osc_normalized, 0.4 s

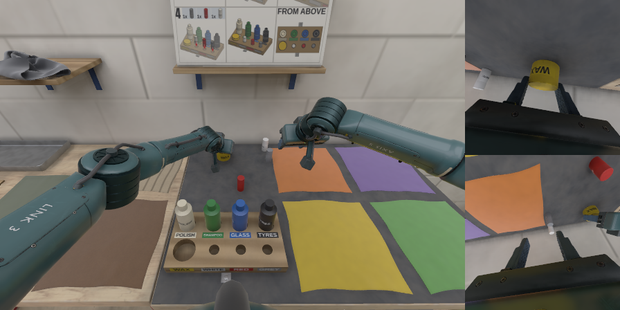R 606 -181 1007, 61 6 -79, -9 100 0, 54. L 746 35 883, 68 -18 -71, 25 97 0, 53. Base. Head 0 39. Camera 115 0 1365, 78 0 -63, 0 -100 0

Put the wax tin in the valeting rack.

[0.000, 0.000, 0.000, 0.000, 0.000, 0.000, 0.01, -0.062, 0.030, 0.113, 0.000, 0.000, 0.000, 0.22, 0.000, 0.000, 0.000, 0.000, 0.000]
